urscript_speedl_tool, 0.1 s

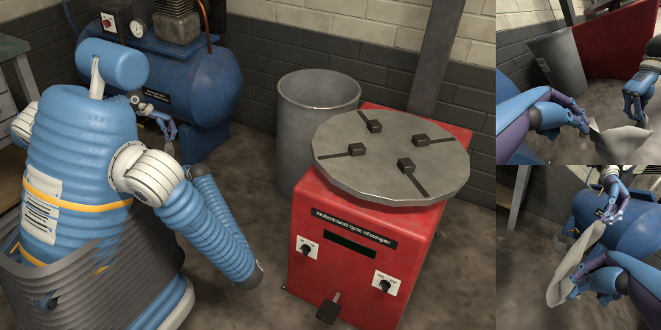R -319 1298 1484, -31 94 15, -26 -24 94, 0, tips 11 37 143, 25 41 142, 7 47 144, -9 36 57. L -388 1156 1647, 17 90 -40, -96 5 -29, 0, tips 11 -38 143, 21 -47 141, 5 -49 143, -9 -36 58. Camera 1584, -1 62 78, 100 1 0

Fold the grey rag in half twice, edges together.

speedl(in_tool([-0.097, 0.022, -0.068, -0.05, -0.59, 0.43]), a=5) # right
rq_move(254) # right
set_thumb([0.000, 0.000, 0.000]) # right
set_index([0.000, 0.000, 0.000]) # right
set_middle([0.000, 0.000, 0.000]) # right
set_ring([0.000, 0.000, 0.000]) # right
speedl(in_tool([0.000, 0.000, 0.000, 0.00, 0.00, 0.00]), a=5) # left
rq_move(255) # left
set_thumb([0.000, 0.000, 0.000]) # left
set_index([0.000, 0.000, 0.000]) # left
set_middle([0.000, 0.000, 0.000]) # left
set_ring([0.000, 0.000, 0.000]) # left
